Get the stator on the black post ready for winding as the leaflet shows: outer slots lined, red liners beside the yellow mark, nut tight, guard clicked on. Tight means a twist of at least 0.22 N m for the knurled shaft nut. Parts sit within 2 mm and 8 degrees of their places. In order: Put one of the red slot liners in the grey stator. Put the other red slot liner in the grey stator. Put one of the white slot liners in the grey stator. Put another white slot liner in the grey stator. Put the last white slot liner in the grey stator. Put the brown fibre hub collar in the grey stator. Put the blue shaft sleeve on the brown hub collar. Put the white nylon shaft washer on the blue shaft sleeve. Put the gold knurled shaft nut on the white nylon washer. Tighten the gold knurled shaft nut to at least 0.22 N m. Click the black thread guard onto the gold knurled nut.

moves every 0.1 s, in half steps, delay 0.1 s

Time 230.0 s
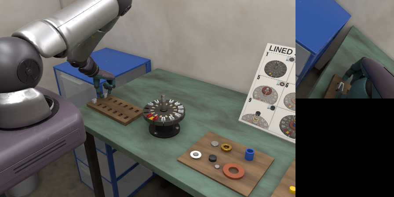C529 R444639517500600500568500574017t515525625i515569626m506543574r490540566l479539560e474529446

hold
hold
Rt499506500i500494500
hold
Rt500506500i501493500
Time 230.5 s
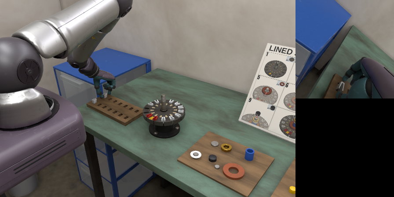C529 R444640517500600500568500574013t515527625i515567626m506543574r490540566l479539560e474530446

Rt501505500i501493500
R500498497500502500500t501505500i501494500
R500494497t500501499i500497499
R499476498t501506498i501493498m500500499r500500499l500500499
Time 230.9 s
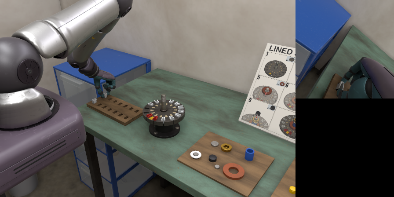C529 R444639517500600500568500573006t515532625i516561626m506544574r490540566l479539560e474530446

R502452493500502500500t501512496i502488496m500500497r500500497l501500497
R516422479498510501500t501516495i502486495
R533406456497522503500m500500497r500500497
R559406428495538507500i502486495m500500497r500500497l501500497e541426441
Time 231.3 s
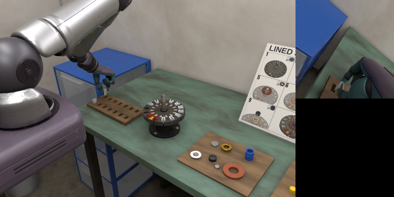C529 R444634516500600500569500572005t515532624i516560626m506544572r490540564l479539558e474525445

R580420403492554509500m500500497e552432429
R598438384492564512500m500500497r500500497
R607454376490572513500m500500497r500500497l500500498
R613468374492574515500
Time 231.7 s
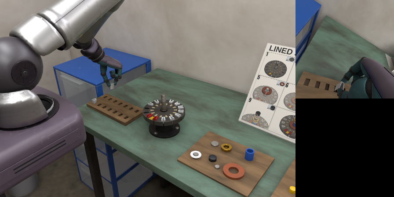C529 R457619501494600497587507548005t514532624i516560626m506544568r490540560l479539555e482514434

R613478374492576515500t502515495m500500497r500501497l500501498
R612488372495576515500e559474400
R609496369496576517500m500500497l500501499
R602504373499572517500
